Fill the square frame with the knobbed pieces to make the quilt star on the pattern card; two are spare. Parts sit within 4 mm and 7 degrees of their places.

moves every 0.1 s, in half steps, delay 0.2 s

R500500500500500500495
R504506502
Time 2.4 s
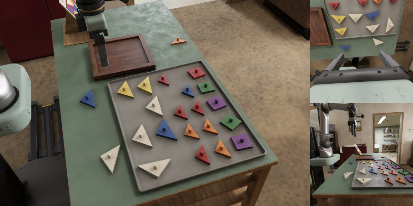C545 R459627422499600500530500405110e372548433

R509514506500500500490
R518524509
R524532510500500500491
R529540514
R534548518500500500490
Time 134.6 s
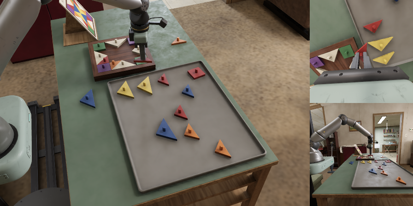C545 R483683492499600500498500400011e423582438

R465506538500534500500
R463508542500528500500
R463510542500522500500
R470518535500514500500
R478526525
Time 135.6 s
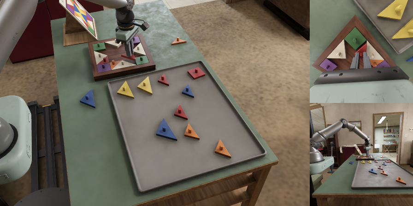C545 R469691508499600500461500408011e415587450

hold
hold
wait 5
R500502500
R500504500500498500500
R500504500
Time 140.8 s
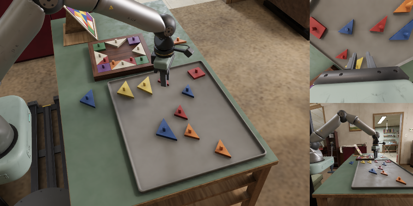C545 R506685452498600500473500404028e434582422

R557504416499494498500
R556504419499494498500
R553502418500494500500
R553502418500494500500
R553502418500494500500
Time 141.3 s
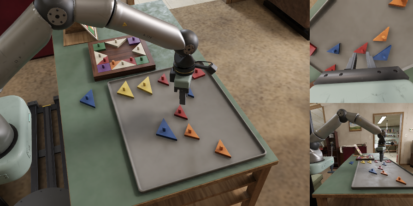C545 R521686429499600501478500402028e442587410

R552504419500494500500
R551504422500494500500
R548506429499494498500
R546508435499496498500
R542512440500498500500
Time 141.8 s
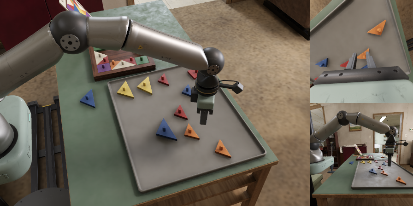C545 R536686406498600501484501401028e451597399

R536518449500498500500
R528524459
R518532473
R510538486
R504534495
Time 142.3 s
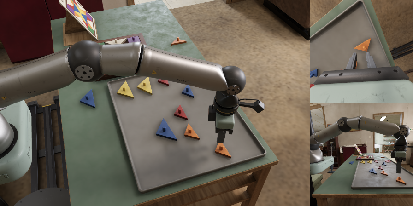C545 R546690391499600501487500401028e458612391

R502528496
R501522497
R500516500
R498508501
hold
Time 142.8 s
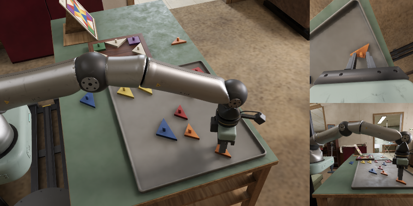C545 R547699389499600501487500401028e460618390

hold
R500500500500500500472
R500500500
hold
hold
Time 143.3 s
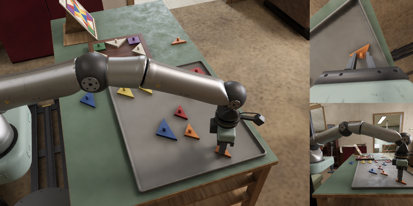C545 R547700389499600500487500401014e460618390

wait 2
R500488500
R500476500
R498464501
R498460504
R492456517
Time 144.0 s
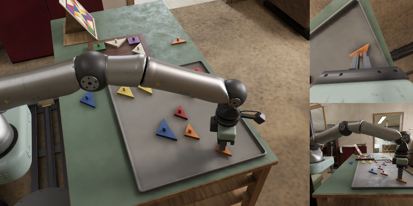C545 R547697389499600501487500401011e460617390

R482458531500498500500
R470466552500496500500
R463476566500494500500
R457484575500490500500
R453490580500486500500
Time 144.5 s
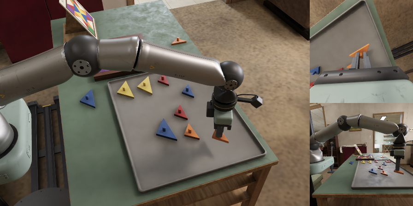C545 R543687396499600501488501401011e456605393

R450496584501484502500
R450500587499484503500
R452500586500486500500
R452498586500486500500
R450498584500484500500
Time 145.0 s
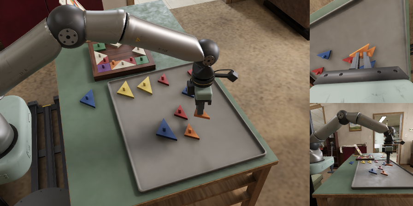C545 R531684418499600500501500400011e448592404

R449500582500484500500
R449498585500484500500
R452498586501484502500
R452496586501484502500
R449496582500484500500
